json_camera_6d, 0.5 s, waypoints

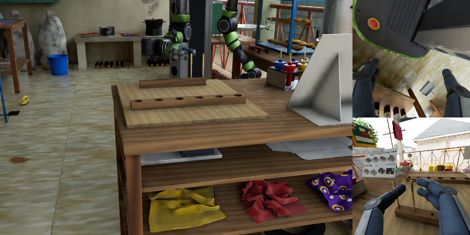R 50 -256 1461, 48 33 -82, -88 15 -45, 21, tips 0 -20 145, 12 19 147, -12 19 146. L 346 -126 2332, -34 78 52, -76 -56 35, 126, tips 0 75 145, 12 -74 147, -12 -74 146. Base. Camera 1179, 1 -94 -33
{"right": {"position": [0.050, -0.256, 1.461], "rotation": [0.021, -0.933, -0.360, -0.878, 0.155, -0.454], "gripper": 0.021, "thumb": [0.000, -0.020, 0.145], "index": [0.012, 0.019, 0.147], "middle": [-0.012, 0.019, 0.146]}, "left": {"position": [0.346, -0.126, 2.332], "rotation": [-0.558, 0.273, -0.783, -0.756, -0.556, 0.345], "gripper": 0.126, "thumb": [0.000, 0.075, 0.145], "index": [0.012, -0.074, 0.147], "middle": [-0.012, -0.074, 0.146]}, "base": [0.000, 0.000, 0.000]}

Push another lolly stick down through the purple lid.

{"right": {"position": [0.059, -0.242, 1.447], "rotation": [0.022, -0.933, -0.359, -0.877, 0.154, -0.455], "gripper": 0.016, "thumb": [0.000, -0.017, 0.145], "index": [0.012, 0.016, 0.147], "middle": [-0.012, 0.017, 0.146]}, "left": {"position": [0.346, -0.126, 2.332], "rotation": [-0.558, 0.272, -0.784, -0.756, -0.557, 0.345], "gripper": 0.126, "thumb": [0.000, 0.075, 0.145], "index": [0.012, -0.074, 0.147], "middle": [-0.012, -0.074, 0.146]}, "base": [0.000, 0.000, 0.000]}
